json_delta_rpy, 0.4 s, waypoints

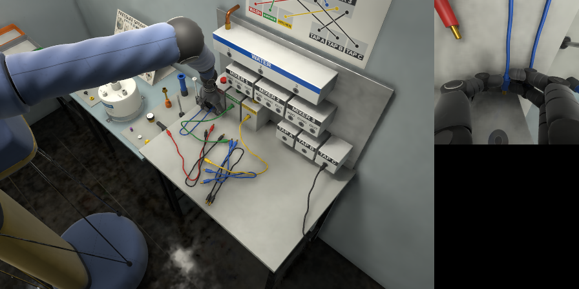R 877 -78 805, 7 14 -99, -21 97 12, 8, tips 0 -17 159, 15 12 160, -15 14 160. Base. Camera 255 -969 1961, 35 49 -80, 76 -64 -6

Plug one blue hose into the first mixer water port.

{"arm": {"position": {"x": -0.3, "y": 0.2, "z": -0.6}, "rotation": {"roll": -0.1, "pitch": 0.0, "yaw": 0.0}, "grip": 0.06, "thumb": {"thumb_x": 0.0, "thumb_y": -1.0, "thumb_z": 0.0}, "index": {"index_x": 0.0, "index_y": 4.0, "index_z": 0.0}, "middle": {"middle_x": 0.0, "middle_y": 3.0, "middle_z": 0.0}}}
